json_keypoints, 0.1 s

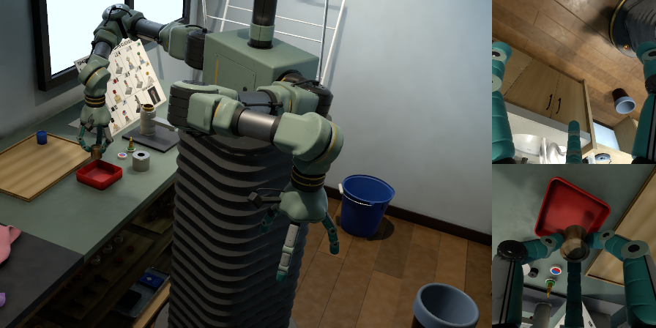R 299 -393 920, 0 0 -100, 33 -94 0, 29, tips 0 -22 146, 20 12 146, -19 11 146. L 347 492 1138, 0 0 -100, 0 -100 0, 142, tips 0 82 147, 71 -41 147, -71 -41 147. Base. Camera 1007 1006 1786, -61 -62 -50, -75 65 11
{"right": {"points": [299.5, -392.8, 1039.7, 290.9, -370.0, 919.7, 306.9, -415.9, 919.7], "thumb": [0.0, -21.6, 145.9], "index": [20.2, 12.0, 145.7], "middle": [-18.8, 11.2, 146.3]}, "left": {"points": [347.7, 492.0, 1257.8, 347.5, 411.0, 1137.7, 347.5, 573.1, 1137.8], "thumb": [0.0, 82.0, 146.6], "index": [71.1, -41.0, 146.5], "middle": [-71.1, -41.0, 146.5]}, "base": [0.0, 0.0, 0.000]}

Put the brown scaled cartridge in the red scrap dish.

{"right": {"points": [295.6, -390.3, 1013.5, 289.8, -374.3, 893.5, 300.8, -406.2, 893.5], "thumb": [0.0, -3.1, 136.4], "index": [-5.8, -1.0, 130.2], "middle": [7.7, -2.8, 129.8]}, "left": {"points": [347.8, 492.1, 1257.7, 347.7, 411.1, 1137.8, 347.7, 573.2, 1137.7]}}
